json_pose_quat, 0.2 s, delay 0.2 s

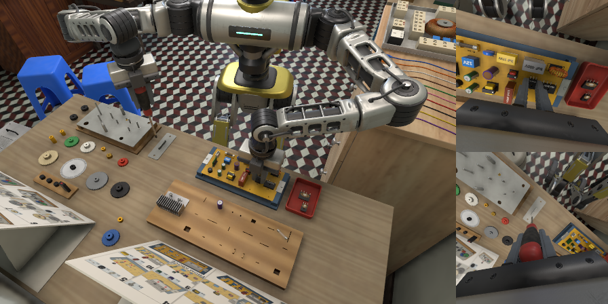R 328 -249 188, 0 0 -100, -61 79 0, 29. L 393 92 23, 0 0 -100, 21 98 0, 15. Base. Camera 838 124 673, -61 -17 -77, -24 97 -2
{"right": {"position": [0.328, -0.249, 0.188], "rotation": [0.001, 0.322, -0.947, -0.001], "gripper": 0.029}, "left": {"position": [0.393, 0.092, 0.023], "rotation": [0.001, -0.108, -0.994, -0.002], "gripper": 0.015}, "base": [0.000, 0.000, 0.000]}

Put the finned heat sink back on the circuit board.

{"right": {"position": [0.327, -0.249, 0.188], "gripper": 0.000}, "left": {"position": [0.393, 0.092, 0.020], "rotation": [0.000, -0.108, -0.994, -0.002], "gripper": 0.029}}
